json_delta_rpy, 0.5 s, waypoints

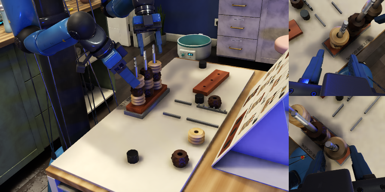R 494 -79 132, 23 50 -84, 91 -42 0, 52. L 424 79 153, 45 -31 -84, -57 -82 0, 52. Base. Camera 1149 -620 559, -64 58 -50, 70 71 -7

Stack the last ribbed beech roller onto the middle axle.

{"right": {"position": {"x": 40.0, "y": -51.0, "z": 21.7}, "rotation": {"roll": -0.2, "pitch": 1.1, "yaw": -9.8}, "grip": 0.66}, "left": {"position": {"x": -0.2, "y": -0.2, "z": 0.1}}}
